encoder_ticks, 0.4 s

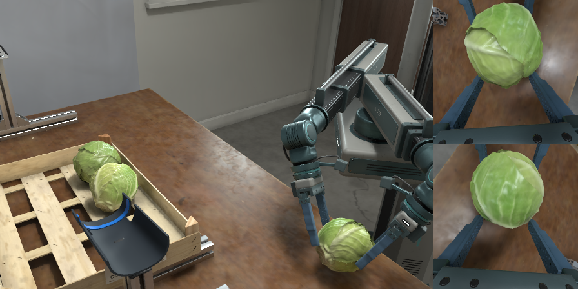R joints -70 127 133 29 -71 84, 204 561 77, -32 46 -83, 38 86 34, 80. L joints 100 2 11 32 -89 52, 105 605 72, 52 11 -85, -37 -87 -34, 80. Torso joints 545. Camera 309 1359 752, 15 -85 -50, -98 -19 1
1255,127,133,2378,1242,2999,80,3181,2,11,2414,1038,2644,80,545

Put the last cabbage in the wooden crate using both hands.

1250,127,134,2392,1239,2994,80,3177,2,11,2426,1028,2644,80,594
